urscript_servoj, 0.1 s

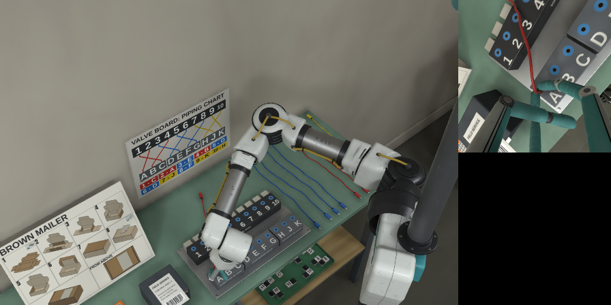R joints 95 17 -113 103 -112 79 121, 502 -28 83, 34 -20 -92, -79 47 -39, 37, tips 0 53 154, 10 7 200, -7 5 200. Torso joints 404. Base. Camera 153 752 1565, 23 -63 -74, -95 -32 -2
servoj([1.6635, 0.3013, -1.9794, 1.7895, -1.9549, 1.3756, 2.1201])
rq_move(202)
set_thumb([0.000, 0.053, 0.154])
set_index([0.010, 0.007, 0.200])
set_middle([-0.007, 0.005, 0.200])
set_torso([0.404])
set_base([0.000, 0.000, 0.0000])

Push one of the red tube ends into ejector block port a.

servoj([1.6509, 0.2979, -1.9864, 1.7817, -1.9608, 1.3685, 2.1207])
rq_move(195)
set_thumb([0.000, 0.053, 0.155])
set_index([0.004, 0.012, 0.200])
set_middle([-0.003, 0.015, 0.201])
set_base([0.000, 0.000, -0.0002])
